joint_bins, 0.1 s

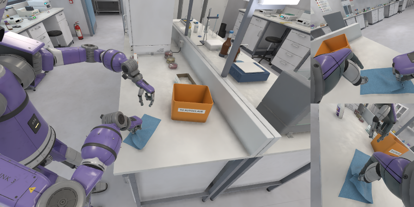R joints 74 29 -86 106 -138 57 -141, 433 38 51, 1 1 -100, 71 70 1, 0, tips 15 40 125, 17 53 126, 6 45 63, -10 43 55. L joints 77 55 -72 100 76 -49 32, 510 153 136, -11 -32 -94, -95 30 1, 16, tips 15 -25 124, 15 -69 125, 6 -43 75, -10 -40 67. Torso joints 523. Camera 474 -427 673, 11 73 -68, 99 -13 2

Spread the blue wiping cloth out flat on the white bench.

129 129 129 129 129 129 129 0 128 128 128 128 128 128 128 128 128 128 128 128 128 126 128 127 127 128 129 44 128 128 128 128 128 128 128 128 128 128 128 128 128
